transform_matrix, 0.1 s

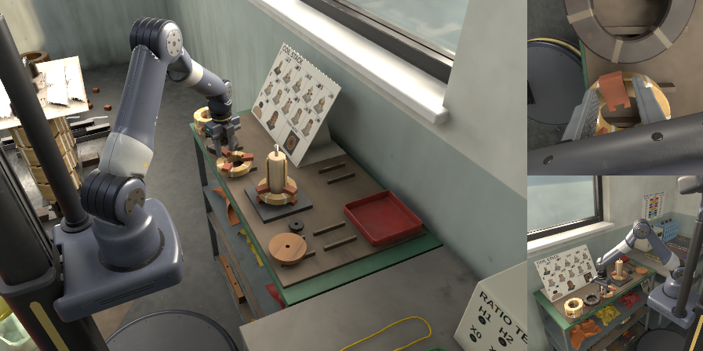R 419 335 69, 0 0 -100, 96 27 0, 40. Base. Camera 119 -799 881, 28 73 -62, 92 -39 -4
matrix: -0.274 0.962 -0.002 0.419 0.962 0.274 -0.002 0.335 -0.002 -0.002 -1.000 0.069; gripper: 0.040
base: 0.000 0.000 0.000

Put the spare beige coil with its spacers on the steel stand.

matrix: -0.265 0.962 0.063 0.416 0.964 0.265 0.004 0.333 -0.013 0.062 -0.998 0.090
